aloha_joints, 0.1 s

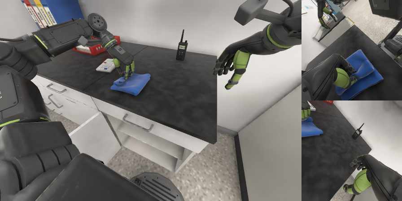R joints 115 34 -76 105 -92 87 -128, 450 -58 1014, 0 1 -100, 93 38 1, 62, tips 15 8 124, 21 85 126, 4 85 125, -13 86 122, -27 88 109. L joints -51 116 61 84 140 -86 -69, 438 331 923, 0 0 -100, -5 100 0, 3, tips 15 -31 125, 22 -50 125, 2 -48 126, -13 -47 122, -27 -48 109. Torso joints 223. Camera 95 36 1195, 64 30 -71, 42 -91 0
[-0.885, 2.020, 1.059, 1.464, 2.441, -1.493, -1.213, 0.03, 0.015, -0.031, 0.125, 0.022, -0.050, 0.125, 0.002, -0.048, 0.126, -0.013, -0.047, 0.122, -0.027, -0.048, 0.109, 2.007, 0.585, -1.333, 1.829, -1.600, 1.520, -2.229, 0.65, 0.015, 0.008, 0.124, 0.021, 0.085, 0.126, 0.004, 0.085, 0.125, -0.013, 0.086, 0.122, -0.027, 0.088, 0.109, 0.223]

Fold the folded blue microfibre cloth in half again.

[-0.876, 2.031, 1.062, 1.457, 2.448, -1.501, -1.202, 0.00, 0.019, -0.064, 0.110, 0.019, -0.031, 0.117, 0.005, -0.038, 0.120, -0.013, -0.046, 0.122, -0.027, -0.048, 0.109, 2.007, 0.585, -1.333, 1.828, -1.600, 1.520, -2.229, 0.65, 0.015, 0.008, 0.124, 0.021, 0.085, 0.126, 0.004, 0.085, 0.125, -0.013, 0.087, 0.122, -0.027, 0.088, 0.110, 0.223]
